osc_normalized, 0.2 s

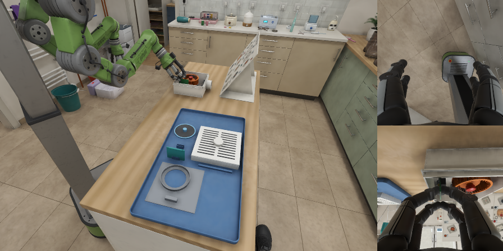R 540 -165 97, 38 -56 -74, 83 56 0, 0, tips 18 -6 146, 18 8 146, -18 6 145, -18 -5 146. L 373 268 56, 0 0 -100, 0 -100 0, 126, tips 18 74 147, 18 -74 147, -18 -74 147, -18 74 147. Base. Camera -90 -942 581, 51 58 -64, 76 -65 1

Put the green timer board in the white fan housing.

[0.001, 0.001, -0.013, 0.000, 0.000, 0.000, 1.00, 0.000, 0.000, 0.000, 0.000, 0.000, 0.000, 0.000, 0.000, 0.000, 0.000, 0.000, 0.000, 0.000, 0.000, 0.000, 0.000, 0.000, 0.000, -1.00, 0.000, 0.000, 0.000, 0.000, 0.000, 0.000, 0.000, 0.000, 0.000, 0.000, 0.000, 0.000, 0.000, 0.000, 0.000]
